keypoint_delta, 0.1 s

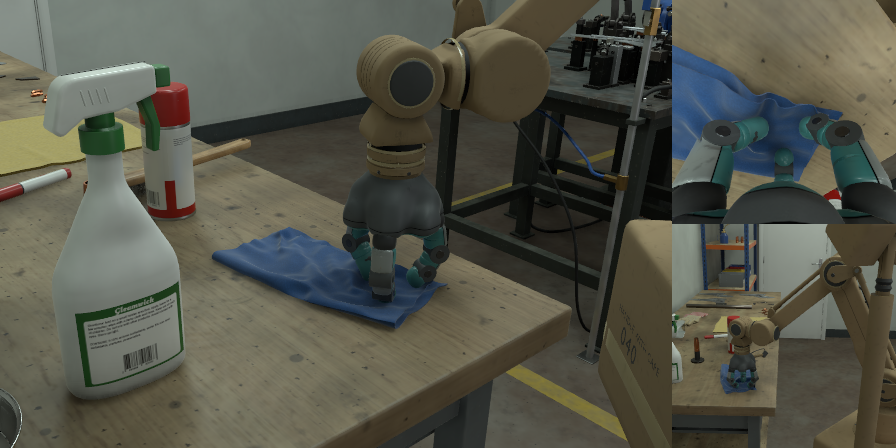R 67 353 694, 1 100 1, 71 0 -71, 38, tips 0 -29 119, 25 15 119, -25 15 119. Camera 1273, 1 39 92, 100 -2 0

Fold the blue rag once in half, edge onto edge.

R501503501493501508511500490t500491501i507504500m493504501
